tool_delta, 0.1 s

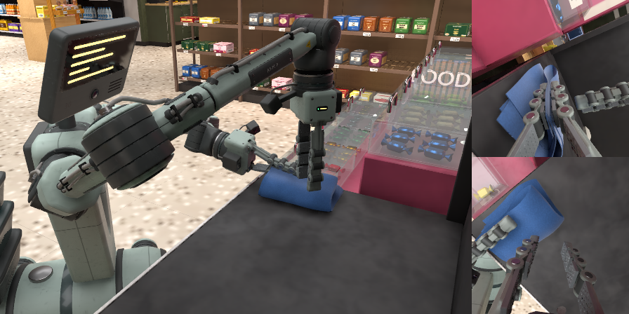R 129 322 633, 3 100 0, 20 -1 -98, 40. L 122 365 717, 87 17 -47, 5 -96 -26, 3. Camera 1350, 0 41 91, 100 1 0

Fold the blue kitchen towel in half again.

R512496498499498518500 L500500500500500500497
